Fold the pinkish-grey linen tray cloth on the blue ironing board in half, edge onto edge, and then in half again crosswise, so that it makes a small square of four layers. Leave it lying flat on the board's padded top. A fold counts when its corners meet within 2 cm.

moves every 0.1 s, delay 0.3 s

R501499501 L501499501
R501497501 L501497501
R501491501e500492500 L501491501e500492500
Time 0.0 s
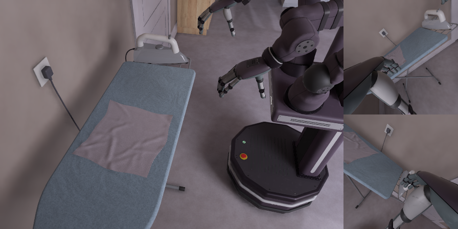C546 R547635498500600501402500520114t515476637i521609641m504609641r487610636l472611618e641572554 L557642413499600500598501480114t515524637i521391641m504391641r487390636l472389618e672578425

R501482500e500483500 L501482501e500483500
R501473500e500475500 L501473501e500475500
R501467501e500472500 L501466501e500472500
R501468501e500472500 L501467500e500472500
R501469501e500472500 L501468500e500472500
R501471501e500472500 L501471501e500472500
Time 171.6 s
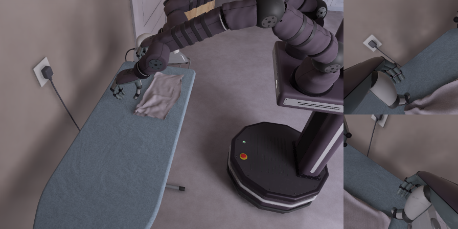C546 R473674500487599504404487524036t515517640i521568640m504568641r487568636l473570621e584597535 L455671444487599503596514476036t515483639i521433641m504433641r487432636l472429621e571582436

hold
L502498501
hold
hold
R506499499 L507499497
R512500497499500499500 L512500493500500499500
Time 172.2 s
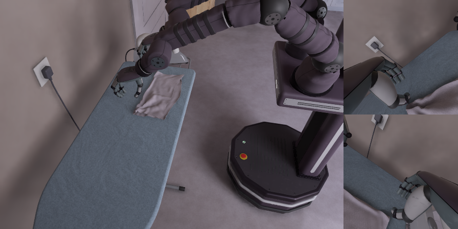C546 R473672500487599504404486524036t515517640i521568640m504568641r487568636l473570621e584595535 L456669444486599503596514476036t515483639i521433641m504433641r487432636l472429621e572581436

R518501495499500498500 L518501489500500498500
R520502494 L522502487499500497500
R521505494499501497500 L523505488499500496500
R520508493499501496500 L522508488499500496500
R518511494499500495500 L519511489499500496500
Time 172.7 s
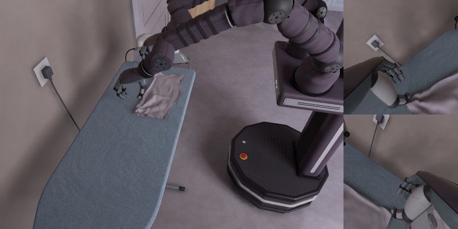C546 R477673499488599503404488524036t515517640i521568640m504568641r487568636l473570621e585593535 L459670442487599503596513476036t515483639i521433641m504433641r487432636l472429621e574579434

R515514495499500495500 L517514491499501496500
R511516497499500496500 L513515494499501496500
R507518499499500496500 L509516497499500496500
R503518500499500496500 L505517499499500496500
R501517501499500497500 L502517500499500496500
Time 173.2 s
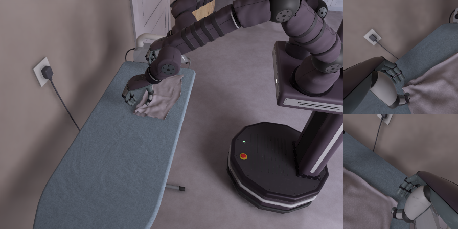C546 R484677496494600502403493525036t515517640i521568640m504568641r487568636l473570621e587591535 L467674437493600502597507475036t515483639i521433641m504433641r487432636l472429621e577577431

R499515502499500497500 L499515501499500497500
R499512501 L498512501499500498500
R499506501 L499507501
R500503501499500499500
L501500500500500500500
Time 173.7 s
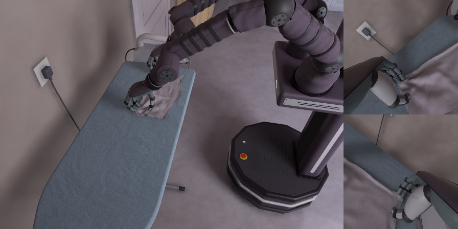C546 R485684496499600501403498525036t515517640i521568640m504568641r487568636l473570621e584595535 L468681436498600501597502475036t515483639i521433641m504433641r487432636l472429621e574580431

hold
hold
Rm499501500
hold
R502500501 L501499501
R502501501 L501500501
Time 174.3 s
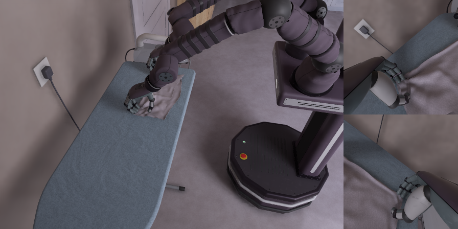C546 R485685496500600500403500525036t515516640i521568640m504567640r487568636l473570621e583597536 L468683436499600500597501475036t515483639i521433641m504433641r487432636l472429621e573582432

L501502501
R501502500m500502501 L501503501
L501504501
L502504501
R501500501m501502501
R501501501m501501501
R501502501 Li499500500
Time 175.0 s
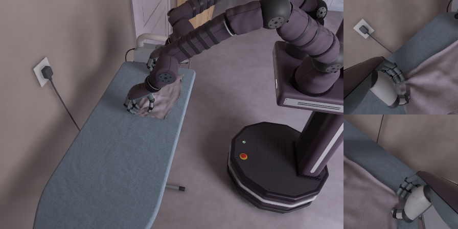C546 R485686496500600500403500525036t515517640i521568640m503567640r487568636l473570621e583597536 L468684436499600500597501475036t515483639i521433641m504433640r487432636l472429621e572582432

R501503501
Lm501499501
hold
Rm500501500 Lt500500501
L502503501i501500500m500499501
hold
Rm500500501
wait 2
R502499500 L502499501
R502495500m500501500 L502495500
R502490500500499501500t500502499 L502490500500502500500t499501500m499499501
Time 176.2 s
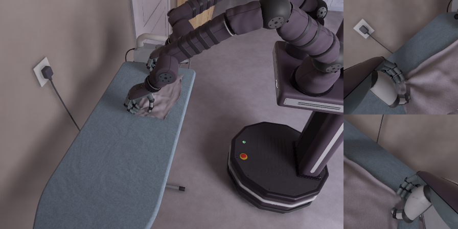C546 R485687496500600500403500525037t515516640i521568640m504567641r487568636l473570621e583598536 L468684436499600500597501475036t515483640i521433640m504433640r487432636l472429621e572582432

R503484499500498501500t500501500 L502485499500504500500
R504479498501496503500 L501481499500508500500t500500499
R504478497501494503500m500499500 L500480498500511500500m500501499
R505478496501493504500t500499500 L500481497500514500500
R505478496500492505500 L499481495500516500500
R507479494500491505500 L500483494500517500500
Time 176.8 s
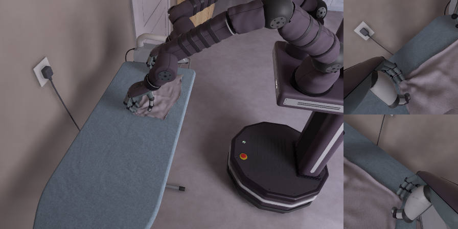C546 R485683495499600500403499523036t515517640i521568640m504568641r487568636l473570621e584595537 L468680436499600500596501472037t515484640i521433640m503432641r487432636l472429621e574581430

R508479493501491505500 L500484493501518500500
R508481492501491505500 L500486493501518500500
R508483491501491505500 L499488492501517500500
R508486492500491505500 L499490493500516500500
R509488492500492504500 L499493493500515500500
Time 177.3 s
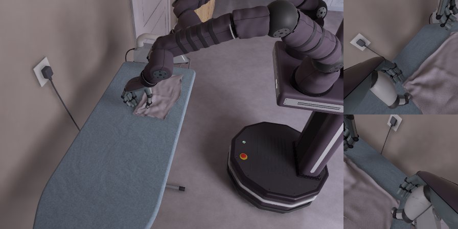C546 R486674493492600501401492512036t515516640i521568640m504567641r487568636l473570621e588588539 L468673434500600500587501451036t515483639i521433640m504433640r487432636l472429621e575584421

R508490492500493504500 L499494494500514500500
R508492492501494503500 L500496495500513500500
R507493493501494503500 L500497496500511500500
R506495496500495502500 L501498497500509500500
R504496498500497502500
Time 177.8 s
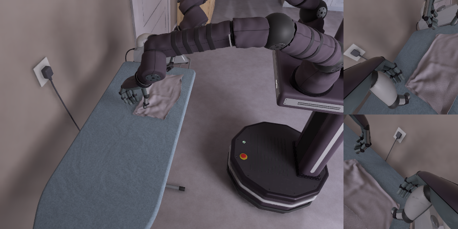C546 R489669490486599500401486500036t515516640i521568640m504567641r487568636l473570621e591582541 L467670431500600501574501432036t515484639i521433640m504433640r487432636l472429621e573591416

L502499499500503500500
L501499500
hold
hold
hold
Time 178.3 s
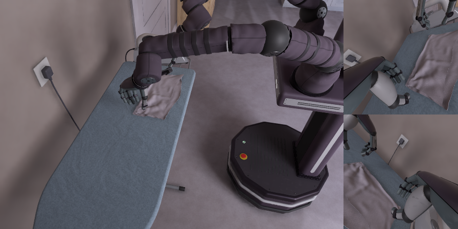C546 R490667487482598500402482494036t515516640i521568640m504567641r487568636l473570621e593580541 L467669430500600501565501424036t515484639i521433640m504433640r487432636l472429621e571595416

hold
R500498499499499501500
R497497496499498503500
R494494493498497505500
R491492489498496508500
R489489484497495510500e498504494
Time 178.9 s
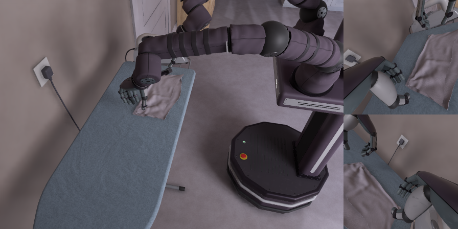C546 R490667487482598500402482494036t515516640i521568640m504567641r487568636l473570621e593580541 L466669430500600501565501424036t515484639i521433640m504433640r487432636l472429621e570595416

R487487479496493512500e497505494
R487484474494490514500e496506495
R487482469493488514500e496506494
R490480463493485515500e496507493
R492479459492482514500
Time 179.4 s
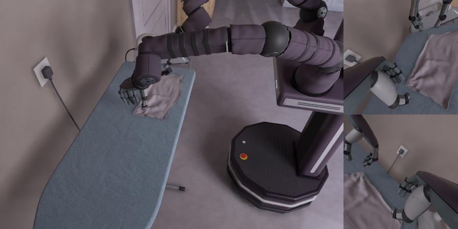C546 R484663481470595494406470488036t515516640i521568640m504567641r487568636l473570621e592580539 L466669429500600501565501424036t515484639i521433640m504433640r487432636l472429621e570595416

R495479458492480514500
R497480460493478512500
R502483462495476510500e495508491
R506487465497475508500e495509492
R511492469499474505500e495510492
